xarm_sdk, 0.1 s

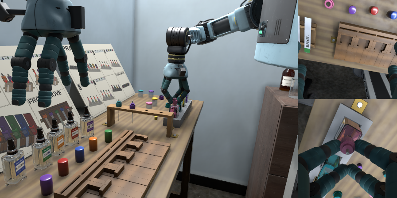R 350 -171 89, 0 0 -100, 96 29 0, 13, tips 19 -14 130, 19 15 130, -19 5 130, -19 -5 130. L 538 284 220, 0 0 -100, 0 -100 0, 112, tips 19 66 131, 19 -66 131, -19 -66 131, -19 66 131. Base. Camera 349 613 301, 11 -96 -27, -99 -13 4
right.set_servo_cartesian([350.5, -170.7, 88.9, -179.9, 0.0, 106.7])
right.set_gripper_position(99)
right.move_thumb(18.8, -14.2, 130.0)
right.move_index(18.6, 15.0, 129.9)
right.move_middle(-18.6, 5.4, 129.8)
right.move_ring(-18.6, -5.4, 129.6)
left.set_servo_cartesian([538.5, 284.1, 219.6, -180.0, 0.1, 0.0])
left.set_gripper_position(850)
left.move_thumb(18.6, 66.1, 131.0)
left.move_index(18.6, -66.1, 131.0)
left.move_middle(-18.6, -66.1, 131.0)
left.move_ring(-18.6, 66.1, 131.0)
base.move(0.0, 0.0, 0.0)

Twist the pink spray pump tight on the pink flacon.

right.set_servo_cartesian([342.1, -171.4, 88.5, -179.9, 0.0, 81.4])
right.set_gripper_position(0)
right.move_thumb(18.8, -3.3, 125.7)
right.move_index(18.6, -2.2, 122.4)
right.move_middle(-18.6, -11.2, 120.7)
right.move_ring(-18.6, 11.0, 120.8)
left.set_servo_cartesian([538.5, 284.3, 219.5, -180.0, 0.1, 0.0])
base.move(-0.1, 0.0, 0.0)
